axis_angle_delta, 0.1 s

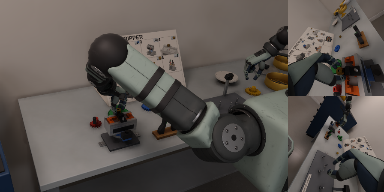R 431 -281 1018, 0 -1 -100, 42 91 -1, 10, tips 12 23 104, 12 56 105, 5 37 62, -8 34 55. L 520 261 942, 0 -1 -100, -60 80 -1, 28, tips 13 -19 105, 20 -60 105, 5 -60 105, -8 -34 55. Base. Camera -292 611 1520, 75 -42 -51, -45 -89 6

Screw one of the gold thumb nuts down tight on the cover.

right position: 0.0 0.0 0.0; thumb: 0.0 0.0 0.0; index: 0.0 0.0 0.0; middle: 0.0 0.0 0.0; ring: 0.0 0.0 0.0
left position: 0.0 0.0 -0.2; rotation: 0.00 -0.06 1.00 0.9; gripper: 2.8; thumb: 0.0 0.0 0.0; index: 0.0 0.0 0.0; middle: 0.0 0.0 0.1; ring: 0.0 0.0 0.0
base: 0.0 0.0 0.0
